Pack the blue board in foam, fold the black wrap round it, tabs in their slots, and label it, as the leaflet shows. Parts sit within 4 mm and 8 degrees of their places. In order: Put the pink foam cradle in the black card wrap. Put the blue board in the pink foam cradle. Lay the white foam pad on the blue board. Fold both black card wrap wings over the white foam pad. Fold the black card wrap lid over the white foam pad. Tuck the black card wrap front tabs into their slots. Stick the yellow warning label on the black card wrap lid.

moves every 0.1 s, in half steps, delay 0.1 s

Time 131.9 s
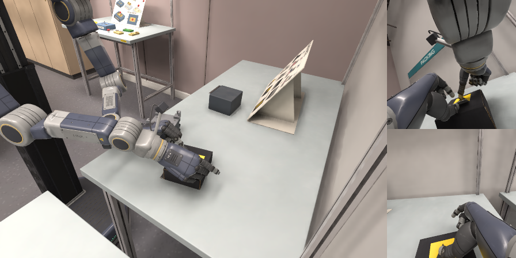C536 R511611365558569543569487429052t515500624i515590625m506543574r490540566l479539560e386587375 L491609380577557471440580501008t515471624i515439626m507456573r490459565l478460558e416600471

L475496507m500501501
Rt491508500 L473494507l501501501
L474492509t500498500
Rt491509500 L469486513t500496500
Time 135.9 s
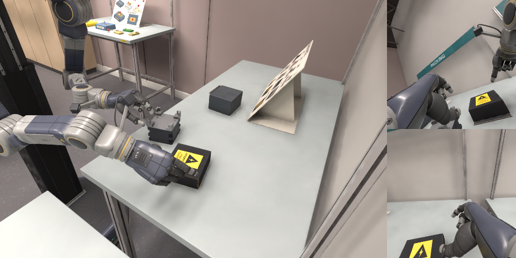C536 R495596348556570544571487431048t515503624i515590625m506543574r490540566l479539560e377591369 L464594401576558471440580501024t515481625i515426626m507457574r490460566l479461560e369601483

R491478463
R495486479
R497494491
R497498499
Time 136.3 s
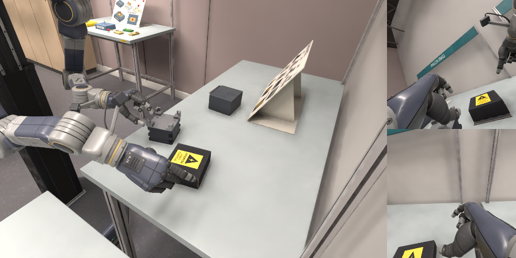C536 R494593342556570544571487431048t515503624i515590625m506543574r490540566l479539560e379590367 L464594401576558471440580501024t515481625i515426626m507457574r490460566l479461560e369601483

hold
hold
hold
hold
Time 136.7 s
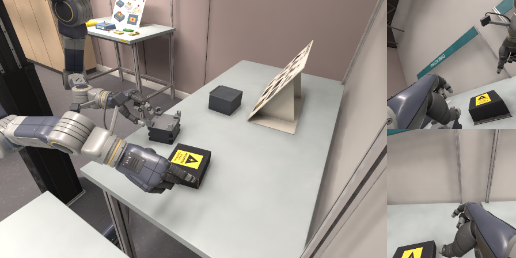C536 R493593342556570544571487431048t515503624i515590625m506543574r490540566l479539560e379590367 L464594401576558471440580501024t515481625i515426626m507457574r490460566l479461560e369601483

hold
hold
hold
